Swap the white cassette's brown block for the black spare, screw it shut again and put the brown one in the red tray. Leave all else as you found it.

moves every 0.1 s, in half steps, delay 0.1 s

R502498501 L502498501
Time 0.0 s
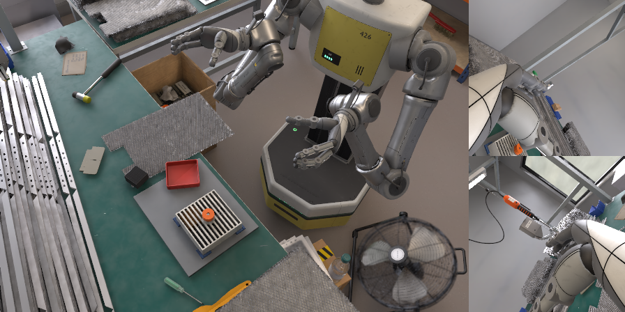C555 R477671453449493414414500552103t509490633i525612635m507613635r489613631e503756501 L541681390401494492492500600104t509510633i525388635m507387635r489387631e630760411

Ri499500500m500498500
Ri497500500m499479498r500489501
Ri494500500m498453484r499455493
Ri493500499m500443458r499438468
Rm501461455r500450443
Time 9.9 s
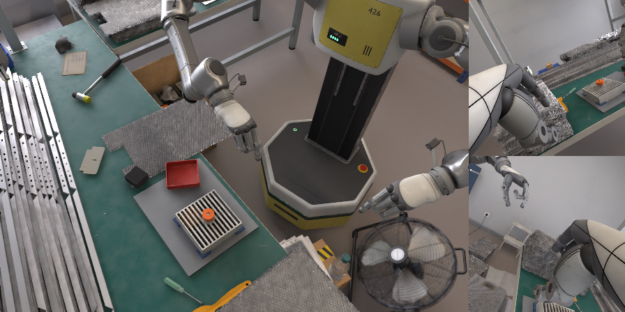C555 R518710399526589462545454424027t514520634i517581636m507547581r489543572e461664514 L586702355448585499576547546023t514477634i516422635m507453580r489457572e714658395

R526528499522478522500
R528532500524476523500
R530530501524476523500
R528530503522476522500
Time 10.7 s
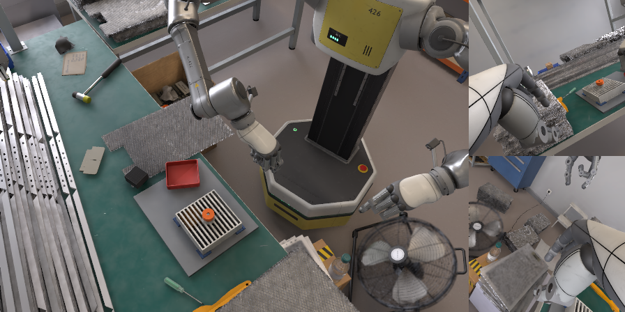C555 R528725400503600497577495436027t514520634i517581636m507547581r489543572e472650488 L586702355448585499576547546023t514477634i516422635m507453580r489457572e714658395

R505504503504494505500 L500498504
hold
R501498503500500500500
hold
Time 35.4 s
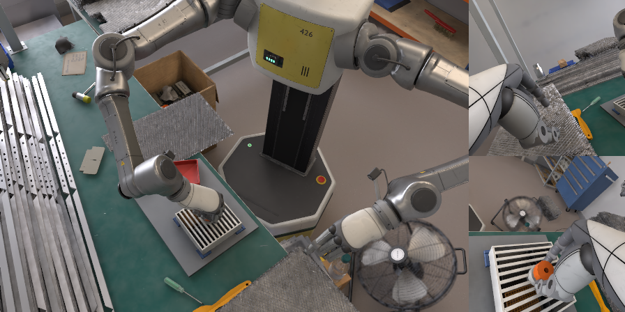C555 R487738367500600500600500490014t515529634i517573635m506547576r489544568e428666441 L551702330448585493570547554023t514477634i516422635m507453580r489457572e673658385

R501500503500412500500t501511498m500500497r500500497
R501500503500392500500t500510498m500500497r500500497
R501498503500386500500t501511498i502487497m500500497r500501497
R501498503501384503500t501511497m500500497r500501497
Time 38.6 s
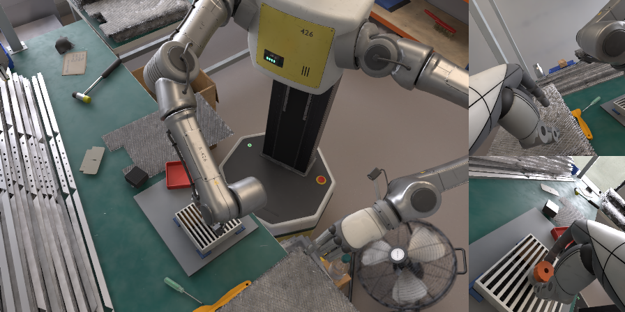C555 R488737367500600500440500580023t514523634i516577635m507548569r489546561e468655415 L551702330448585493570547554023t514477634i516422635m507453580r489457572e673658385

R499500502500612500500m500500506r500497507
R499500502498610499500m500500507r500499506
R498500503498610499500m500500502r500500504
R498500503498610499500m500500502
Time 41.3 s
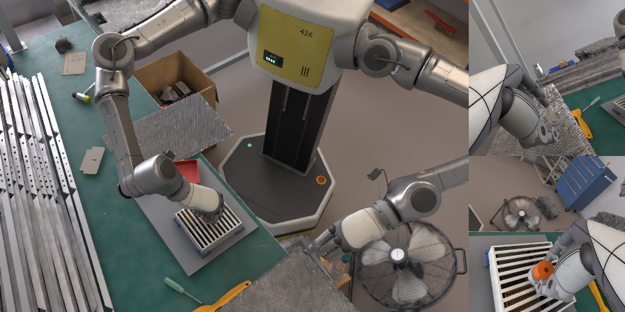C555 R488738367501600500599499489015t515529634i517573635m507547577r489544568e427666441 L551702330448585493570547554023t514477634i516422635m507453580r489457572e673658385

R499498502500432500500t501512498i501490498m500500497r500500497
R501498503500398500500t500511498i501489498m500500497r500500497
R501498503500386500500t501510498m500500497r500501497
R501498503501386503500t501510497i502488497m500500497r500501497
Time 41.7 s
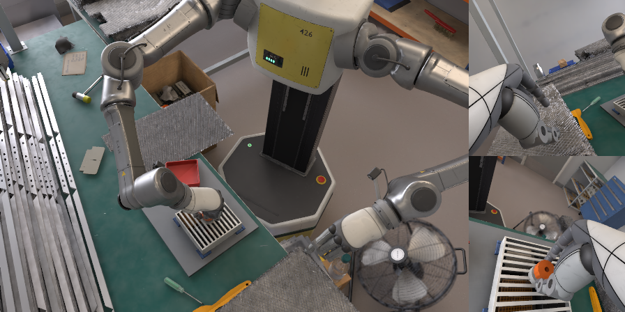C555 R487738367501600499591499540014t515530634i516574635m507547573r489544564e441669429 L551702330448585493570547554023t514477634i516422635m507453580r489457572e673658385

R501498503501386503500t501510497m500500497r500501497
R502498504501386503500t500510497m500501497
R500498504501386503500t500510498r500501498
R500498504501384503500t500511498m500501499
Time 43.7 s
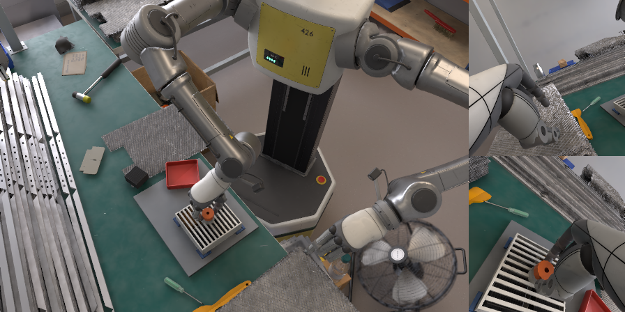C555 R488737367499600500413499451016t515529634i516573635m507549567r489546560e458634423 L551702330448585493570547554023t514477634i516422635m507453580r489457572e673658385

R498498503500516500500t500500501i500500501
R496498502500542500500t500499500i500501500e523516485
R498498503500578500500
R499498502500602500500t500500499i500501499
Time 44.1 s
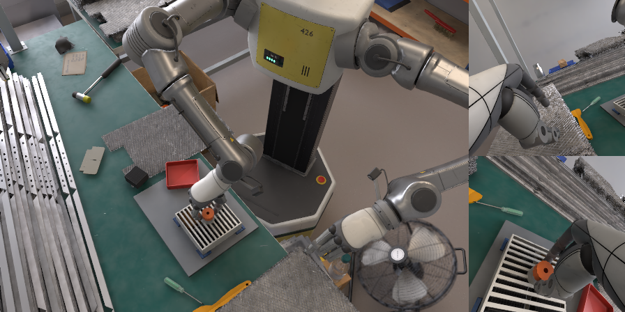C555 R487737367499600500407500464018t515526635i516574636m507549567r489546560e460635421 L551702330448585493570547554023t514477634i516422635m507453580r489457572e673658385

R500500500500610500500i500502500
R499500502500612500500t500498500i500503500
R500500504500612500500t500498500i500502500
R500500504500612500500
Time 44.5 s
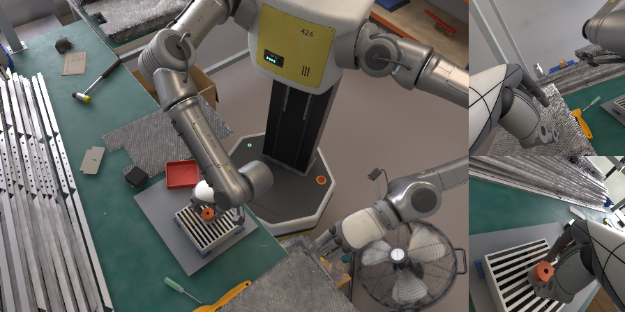C555 R487737367500600500413500549021t514525634i517576635m507549567r489546560e467649416 L551702330448585493570547554023t514477634i516422635m507453580r489457572e673658385

R501500503500612500500m500499505r500498505
R499500502500610500500i500501500m500499506r500497507
R500500504500610500500m500500506r500498508
R500500504498612499500m500500506r500499506
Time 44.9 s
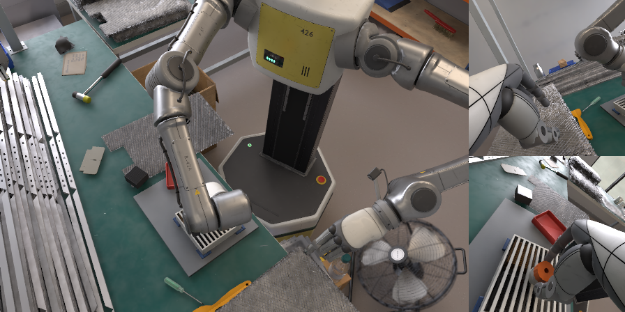C555 R488737367499600500476499597022t514524634i517577635m507548573r489544566e466662416 L551702330448585493570547554023t514477634i516422635m507453580r489457572e673658385

R498500503499612497500m500500506r500500504
R497498505499612497500m500499505
R497498505498612499500m500500502r500500501e415516545
R498498503499612497500m500500501
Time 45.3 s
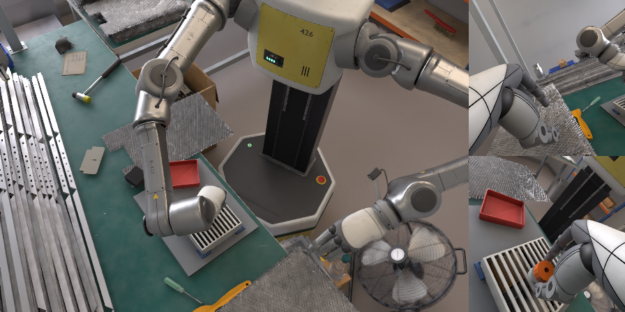C555 R488737367499600500545500589023t514524634i517578635m507547579r489543571e456667420 L551702330448585493570547554023t514477634i516422635m507453580r489457572e673658385

R498498503499612497500
R498498503499612497500
R498496503498614496500
R501496503498588496500
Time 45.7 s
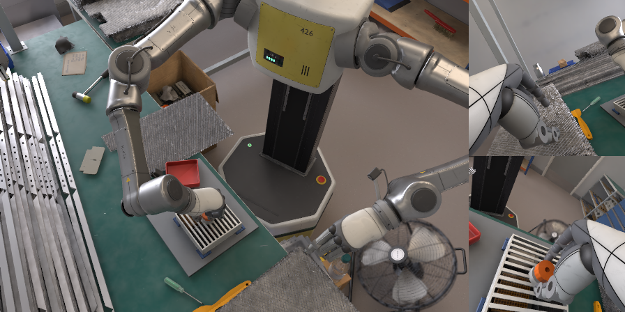C555 R487738367498600501598501518023t514524634i517578635m507547580r489543571e432667437 L551702330448585493570547554023t514477634i516422635m507453580r489457572e673658385

R501496503498546496500
R501496503
hold
hold
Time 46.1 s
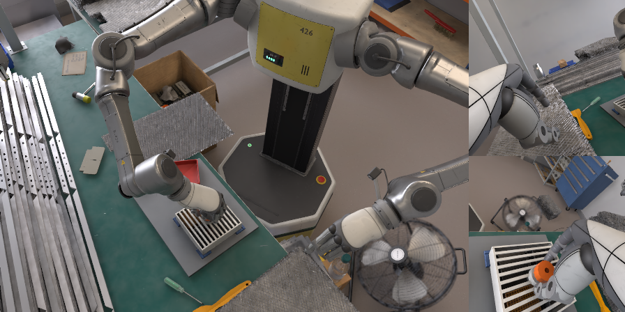C555 R488737367500600500599500488023t514524634i517578635m507547580r489543571e428666441 L551702330448585493570547554023t514477634i516422635m507453580r489457572e673658385

Rt501504500i500498500
Rt501506500i500496500
hold
Rt501505500i500496500
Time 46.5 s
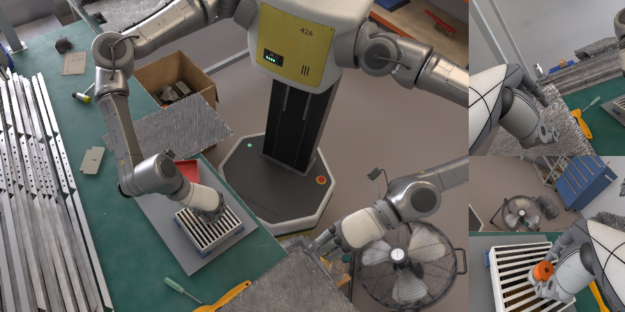C555 R488737367500600500599500488017t515527634i517575635m507547580r489543571e427666442 L551702330448585493570547554023t514477634i516422635m507453580r489457572e673658385

Rt500502499i500499500
Rt500506498i500496499m500500499r500500499
Rt501510497i501491498m500500496r500500497
Rt501512498i501490498
R499498502500476500500t501511498i501490498m500500497r500500497
R499498502500430500500t501511498m500500497r500500497
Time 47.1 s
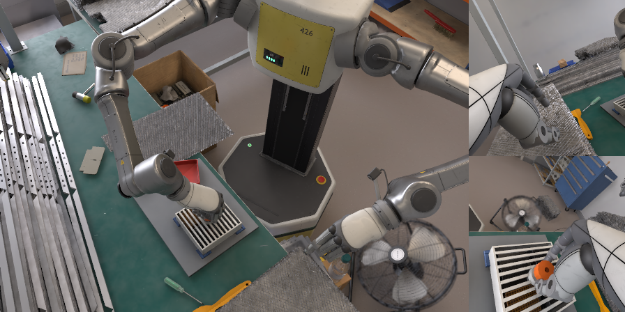C555 R487737367500600500600500490015t515529634i517574635m507547576r489543568e427666442 L551702330448585493570547554023t514477634i516422635m507453580r489457572e673658385

R501500503500398500500t500510497m500500497r500500497
R502500501500386500500t500510497m500500497r500500497
R502498501502386501500t500510498m500500497r500501497
R502498504501386503500t500510498m500500497r500501497
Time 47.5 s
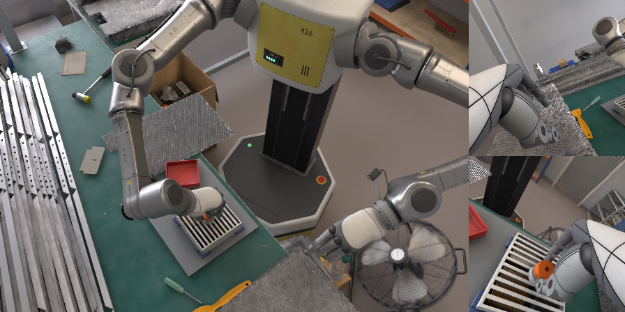C555 R487737367502600499575499566014t515530634i516574635m507547572r489544564e446669426 L551702330448585493570547554023t514477634i516422635m507453580r489457572e673658385

R502498504501386503500t500510498m500500497
R502498504501384503500t500510498m500501497r500501498
R500498504501386503500t500511498
R500498504501386503500t500511497r500502499
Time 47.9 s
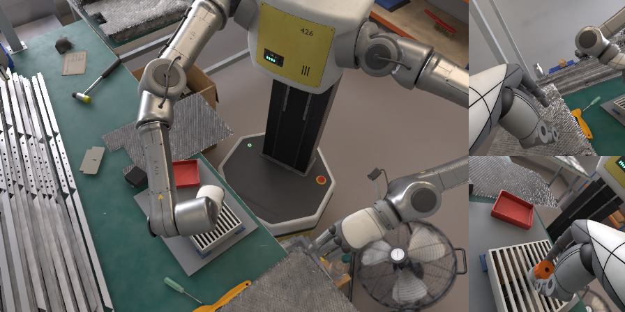C555 R487737367502600500501500600015t515529634i516574635m507548568r489545561e463664417 L551702330448585493570547554023t514477634i516422635m507453580r489457572e673658385

R500498504501386503500t500511497
R500498504501386503500t500511497e527438493
R500498504499384502500t500511497
R500498504499384502500t500511498
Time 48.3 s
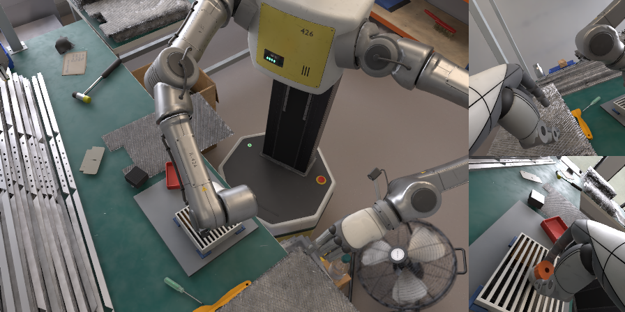C555 R488737367501600500426500567015t515529634i516573635m507548568r489547561e468651415 L551702330448585493570547554023t514477634i516422635m507453580r489457572e673658385

R497498505499386502500t500511498
R497498505499388502500t500512497
R498498503500388500500t500512497
R498498503500386500500t500512497
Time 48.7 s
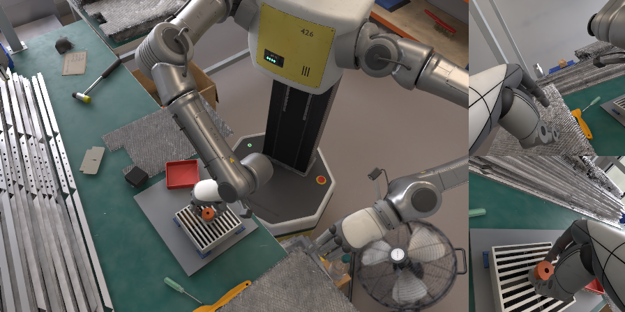C555 R488737367500600500400500491016t515528634i516573635m507548568r489547561e463638419 L551702330448585493570547554023t514477634i516422635m507453580r489457572e673658385

R497498505500410500500t500512497
R497498505500456500500t500512497
Rt500512497
Rt500512497
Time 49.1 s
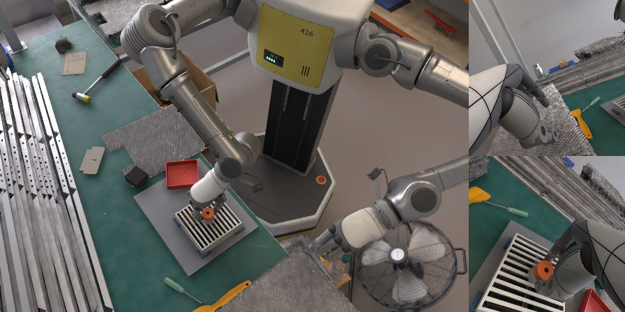C555 R488737367500600501412500452016t515529634i517573635m507548568r489547561e458633423 L551702330448585493570547554023t514477634i516422635m507453580r489457572e673658385

Rt500512497
R498498503499506502500t500506499i501496499
R498498503499514502500t500499500i500499500
R496498502500540500500i500501500
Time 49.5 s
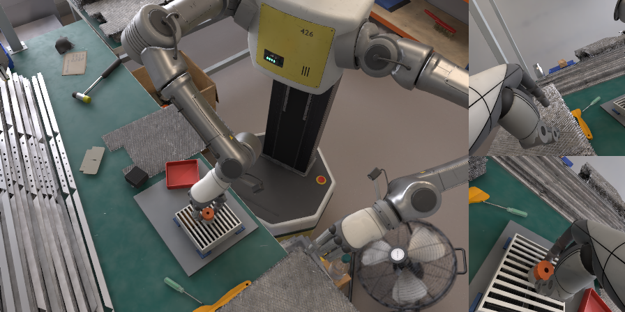C555 R488737367499600500410499456017t515527634i517573635m507548568r489547561e459634422 L551702330448585493570547554023t514477634i516422635m507453580r489457572e673658385

R496498502498574499500
R499500502500596500500t500501500i500501500
R502500501500604500500t500501500i500502500
R501500503500606500500t500499500i500502500
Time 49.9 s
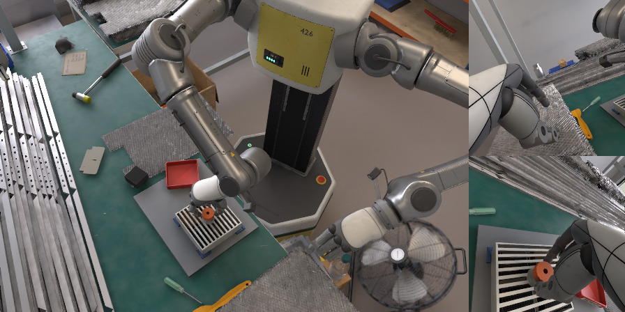C555 R488737367500600500401500517020t514525634i517575635m507548568r489547561e465643418 L551702330448585493570547554023t514477634i516422635m507453580r489457572e673658385

R498500503500606500500t500499499
R498500503502604501500
R499498502500604500500t500499500i500501500m500499505r500498504
R501498503500606500500m500499506r500498505
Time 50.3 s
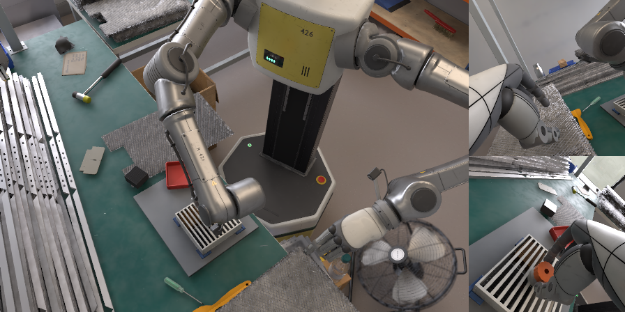C555 R488737367500600501441500581021t514524634i517576635m507548569r489546562e468655415 L551702330448585493570547554023t514477634i516422635m507453580r489457572e673658385

R500500504500606500500m500500506r500499506
R500500504500604500500i499501500m500500506r500499505
R498500503500604500500m499500505r500499505
R498500503498604499500m499500504
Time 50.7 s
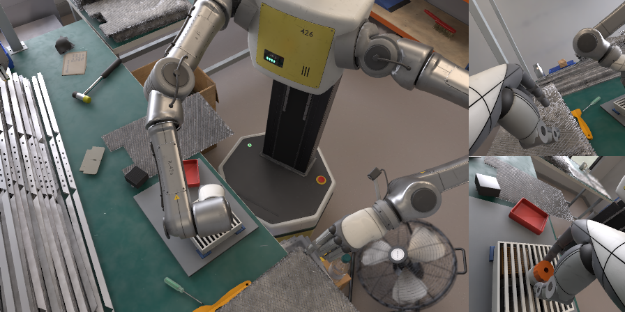C555 R488737367500600501514499599022t514524634i516578635m507547578r489544569e463665417 L551702330448585493570547554023t514477634i516422635m507453580r489457572e673658385

R498500503498606499500
R497498505499606497500r500500501e417514542
R497498505499606497500m500500501
R498498503499582497500
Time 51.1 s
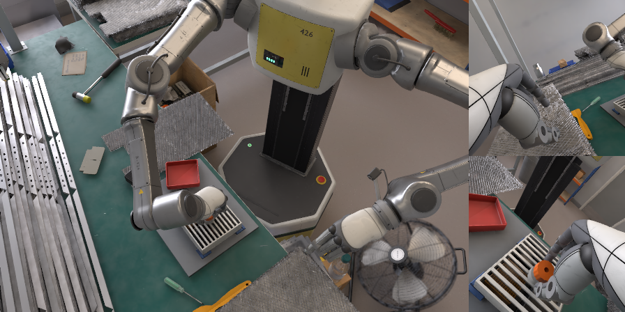C555 R488737367499600501579500562022t514524634i516578635m506547580r489544571e446668426 L551702330448585493570547554023t514477634i516422635m507453580r489457572e673658385

R498496503499542497500
hold
R501498503
hold
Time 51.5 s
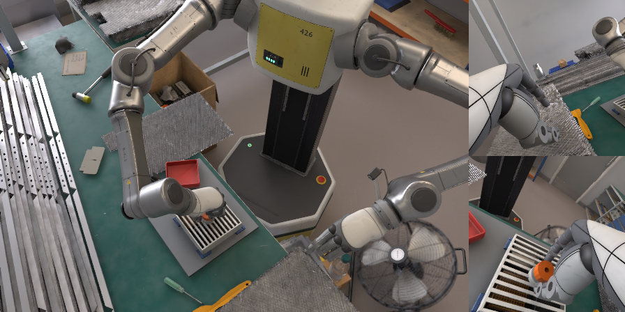C555 R488737367500600501589500546022t514524634i516578635m506547580r489544571e441668429 L551702330448585493570547554023t514477634i516422635m507453580r489457572e673658385

Rt500503500i500497500
Rt501505500i500496500
Ri500496500
Rt501504500i500495500
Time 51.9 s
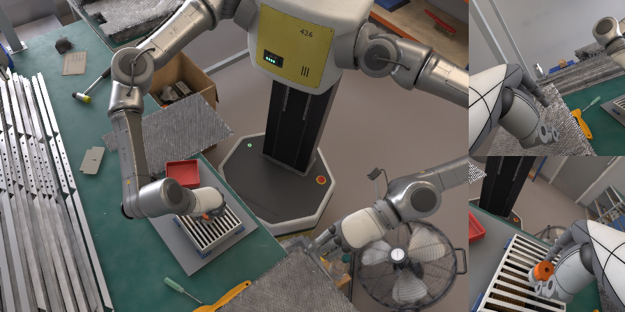C555 R487737367500600500589499546017t515528634i516575635m506547580r489544571e441668430 L551702330448585493570547554023t514477634i516422635m507453580r489457572e673658385

Rt500499500
Rt500503499i500497499
Rt501508498i501494498m500500498r500500498
Rt501512497i501490497m500500496r500500497
R501498503500478500500t501511498i501490498r500500497
R501498503498436499500t501510498m500500497r500500497
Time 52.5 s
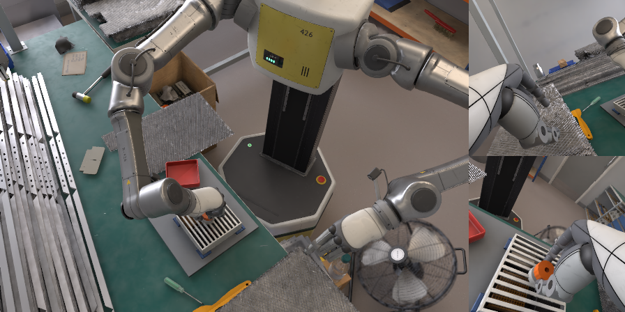C555 R487737367501600500588499548015t515529634i516574635m507547577r489544569e441668430 L551702330448585493570547554023t514477634i516422635m507453580r489457572e673658385

R501498503500404500500t500510498m500500497r500500497
R501498503499394502500t500510498m500500497r500500497
R501498503499392502500t500510498m500500497r500500497
R501498503501392503500t500510498m500500497r500501497
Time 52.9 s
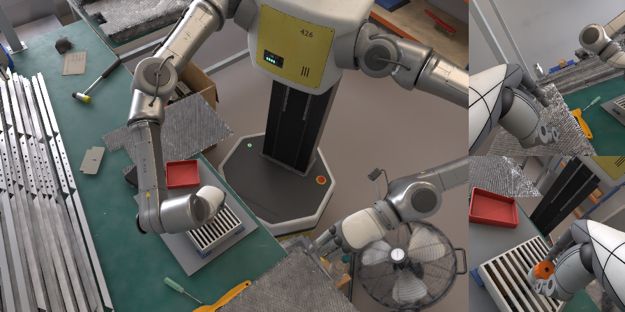C555 R487737367502600500529500596015t515529634i516574635m507547573r489544564e459666419 L551702330448585493570547554023t514477634i516422635m507453580r489457571e673658385

R501498503501392503500t500510498m500500497r500501497
R500498504501392503500t500510498m500500497
R500498504501390503500t500510498m500501498r500501498
R500498504499390502500t500511497m500501498
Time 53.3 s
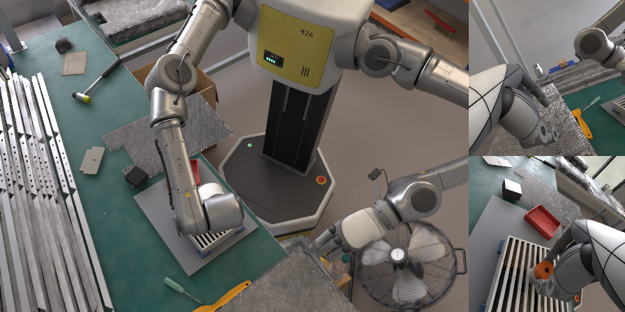C555 R488737367501600501461500592015t515529634i516573635m507547569r489545562e466660415 L551702330448585493570547554023t514477634i516422635m507453580r489457572e673658385

R500498504499392502500t500511497m500501499r499502499
R498498503499392502500t500511497
R498498503500392500500t500511498e491436511
R498498503500392500500t500511498
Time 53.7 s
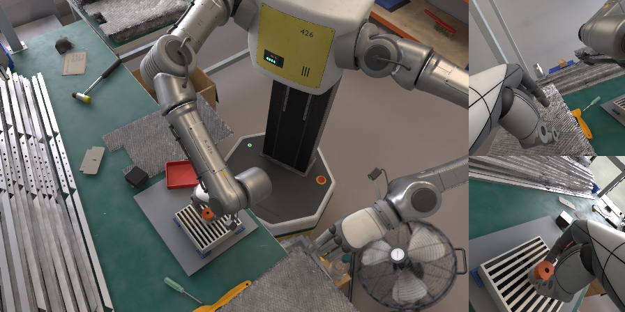C555 R488737367500600500404500528016t515528634i516573635m507548568r488547560e466644417 L551702330448585493570547554023t514477634i516422635m507453580r489457572e673658385

R498498503499392502500t500511498
R498498503500394500500t500511497
R498498503500418500500t500511497
R498496503500458500500t500511497
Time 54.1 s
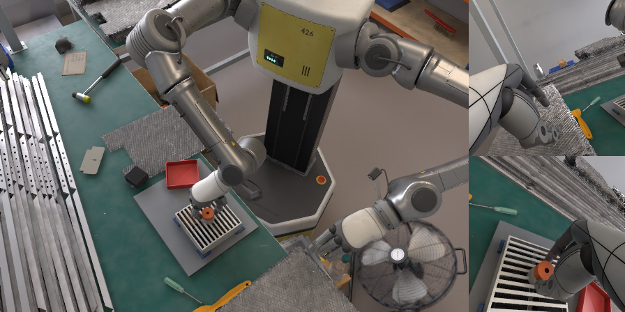C555 R488737367499600501410500456016t515528634i516573635m507548568r488547560e459634422 L551702330448585493570547554023t514477634i516422635m507453580r489457572e673658385

R498494503t500511497
R498492503t500512497
R498492503t500511498
R498494503t500511498
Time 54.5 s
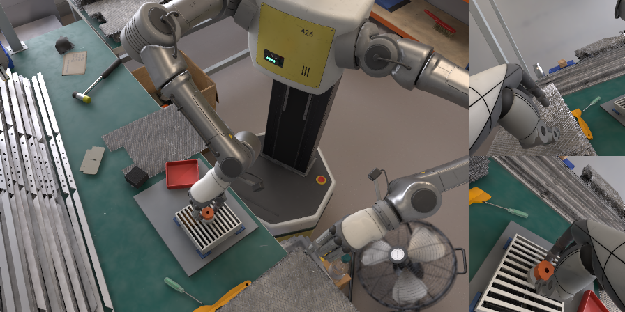C555 R488736367499600501413500451016t515528634i516573635m507548568r488547560e458633423 L551702330448585493570547554023t514477634i516422635m507453580r489457572e673658385

Rt500511498
Rt500511497
Rt500512497
R498492503t500512497 L493500508
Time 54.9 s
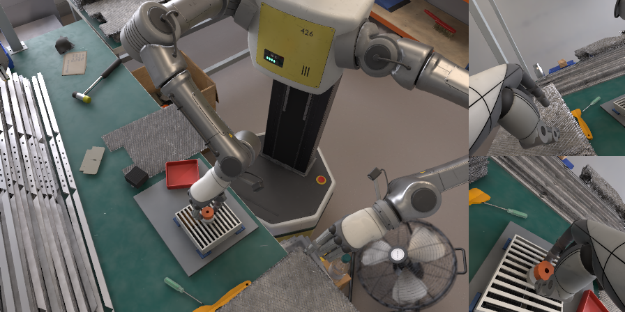C555 R488736367499600500412500452016t515528634i516573635m507548568r488547560e458632423 L551702330448585493570547554023t514477634i516422635m507453580r489457571e673658385

R498482503t500511497 L482502515500500496500
R486474501500496500500t500511497 L462506524501500491500
R463472499500488500500t500511498 L441510537501498487500
R438480496500482500500t500510498 L424514546503498483500
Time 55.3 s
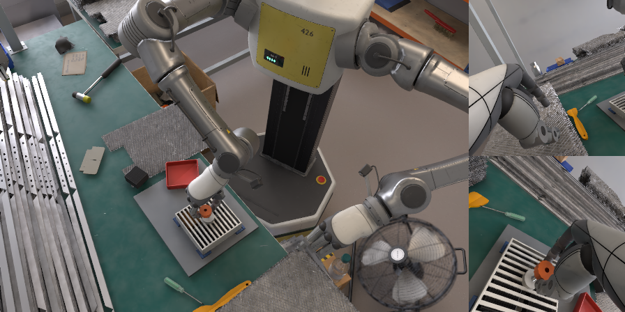C555 R484732367499600501414499448015t515529634i516573635m507548568r488547560e455629426 L543704334453588493572542555023t514477634i516422635m507453580r489457571e668662380

R413490493498480499500t500510498 L415516550502498480500
R398498491498478499500t500511498 L411518552502498480500
R396502492500478500500t500511498 L411518552502498480500
R397504493500478500500t500511498 L413518553503498479500
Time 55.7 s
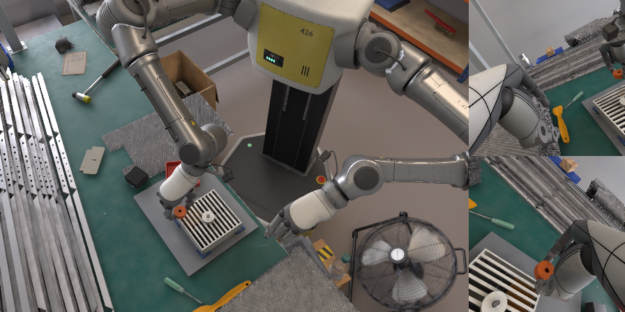C555 R464731364499600501424500436015t515529634i516573635m507548568r488547560e441628436 L526708344466594495576531557023t514477634i516422635m507453580r489457571e651672366

R398504491498476499500t500510497 L413520553503498479500e378526440
R406518494498476499500t500510497 L413524553502498480500
R426536496498478499500t500510497 L414530552502498480500
R448554497500480500500t500510498 L418538549503498479500
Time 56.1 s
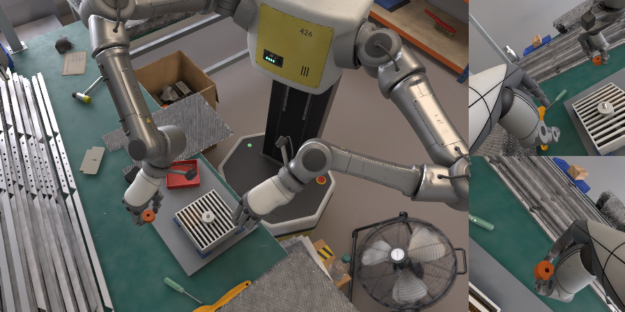C555 R445735363500600501436500423015t515529634i516573635m507548568r488547560e430633445 L508714355480598497579518559023t514477634i516422635m507453580r489457571e626678355

R467566497499482502500t500510498 L423544545503498479500
R482564499497486501500t500510498 L426548543502498480500
R492552502498488499500t500511498e499538490 L433550539501498482500e393520497
R496536502t500511498 L449544532501500487500
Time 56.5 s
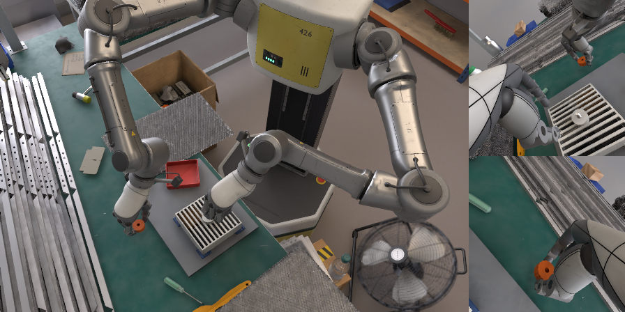C555 R440748362499600501445500417016t515529634i516573635m507548568r488547560e427641444 L492725364495600500579504561023t514477634i516422635m507453580r489457571e600683353

R501526503t500511498 L465532524501500491500
R503516502t500510497 L481518512500500496500
Rt500510497 L494506506499500497500
Rt500511497
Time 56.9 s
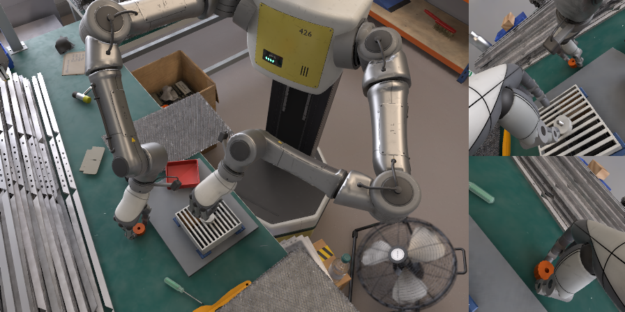C555 R439752362499600500446500416016t515529634i516573635m507548568r488547560e427644443 L487730367500600500580500561023t514477634i516422635m507453580r489457571e592685353

Rt500511498
Rt500511498 L500498500
Rt500505499i501495499 L500504500
Rt500500499i500499500 L502514501
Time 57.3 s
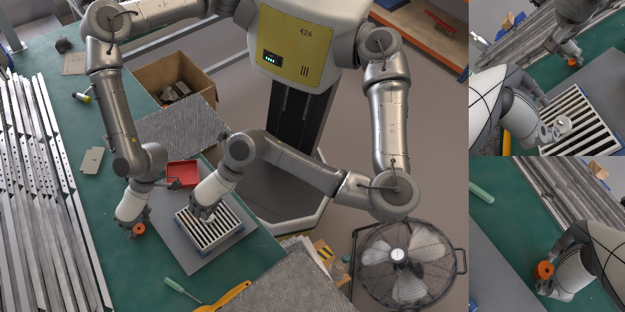C555 R439752362499600500446500416016t515529634i516573635m507548568r488547560e427644443 L487730367501600500580500560023t514477634i516422635m507453580r489457571e592685353

Rt500499500i500501500 L503524502
L502532501
Rt500500499i500502500 L502536501
Rt500499500i500502500 L502532501
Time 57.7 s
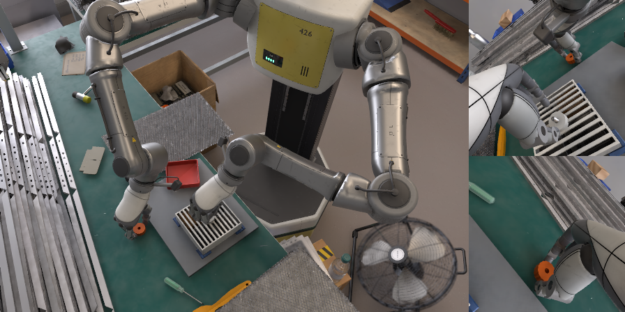C555 R439752362499600500446500416018t515527634i516574635m507548568r488547560e427644443 L488737367501600500580500560023t514477634i516422635m507453580r489457571e593689354

R502494501t499495500i500506500m500500501 L502522501
R502480501t498491500i500512500m500499506r500498505 L502516501
R501466503498500499500r500499505 L502510501
R501458503494502494500i500504500m500500507r500499506
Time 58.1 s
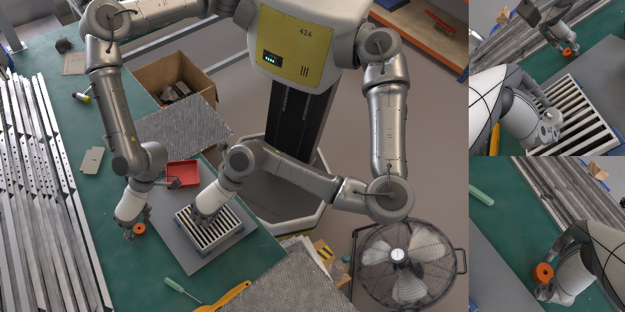C555 R440749362500600500446500416031t513519634i516585635m507547573r489545564e427642445 L488741367500600500580500560023t514477634i516422635m507453580r489457571e593692355

R500458504491506488500m500500506r501499505
R497462505486512480500m500500505r501499505
R497464505484514476500r500499504
R497466505483514478500r500499502
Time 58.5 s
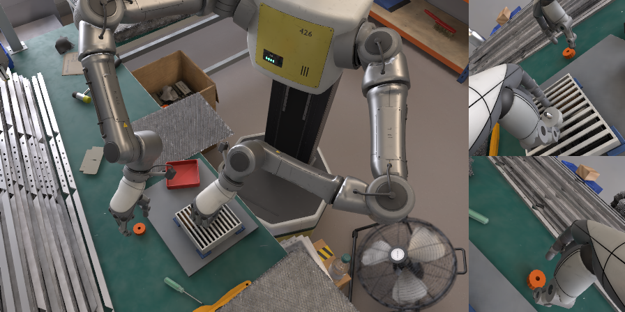C555 R439741362512599490439499420033t513517634i516585635m507547579r489544571e422639452 L488741367500600499580500560023t514477634i516422635m507453580r489457571e593692355

R500472504487510483500m500500501
R498482503491508488500 L502502501502500501500
R501488503495504492500
R501494503498502496500
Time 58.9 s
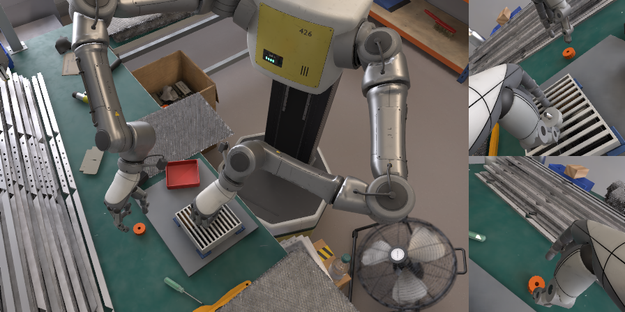C555 R439736362520596482435500424033t513517634i516585635m507547580r489543571e419639457 L487741367499600500580500560023t514477634i516422635m507453580r489457571e594693355

hold
hold
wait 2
R505500499
hold
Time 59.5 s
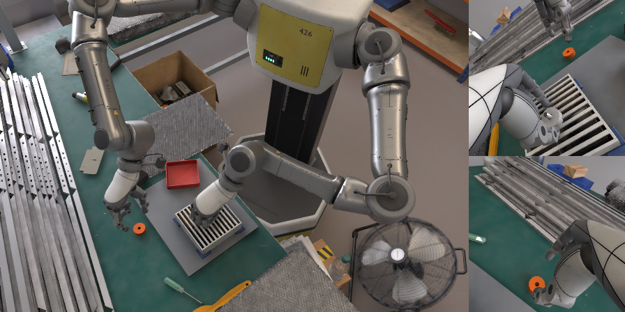C555 R440736362521596481434500424033t513517634i516585635m507547580r489543571e418639457 L487741367499600500580500560023t514477634i516422635m507453580r489457571e594693355

Li499499500
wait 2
Lt500497500i500503500
Lt501495500i501505500
hold
Lt500501500i500505500
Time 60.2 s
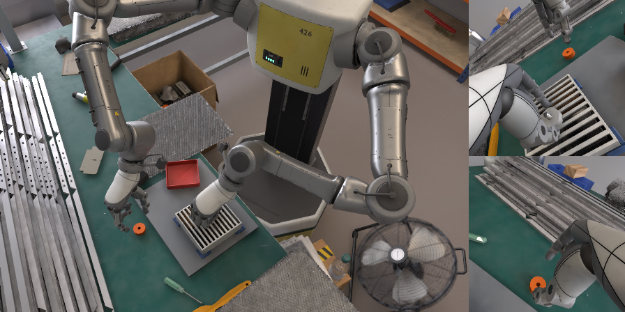C555 R440736362521596482434500424033t513517634i516585635m507547580r489543571e419639457 L487741367499600500580500560020t514475634i516424635m507453580r489457571e594693355

Lt500501500i500505500
Lt500499500i500501500
Lt501492499i501506499m500500499r500500499
L503500502t501485497i501512497m500500496r500500497
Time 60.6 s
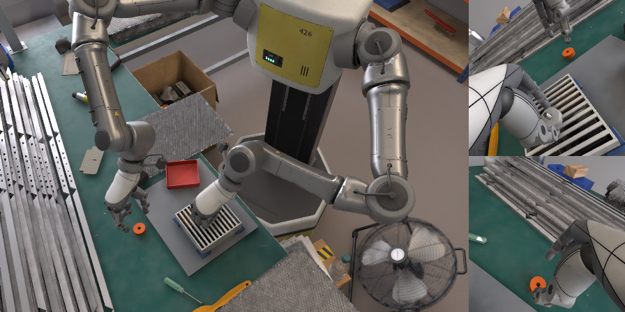C555 R440736362521596482434500424033t513517634i516585635m507547580r489543571e419639457 L487741367500600500580500560019t514475634i517427636m507453580r489457571e594692355

Lt502481495i502516495r500500497
Lt501483496m500500496r500500497
L502496501t501482496i502517495m500500497r500500497
L502486501t501482496m500500497r500500497
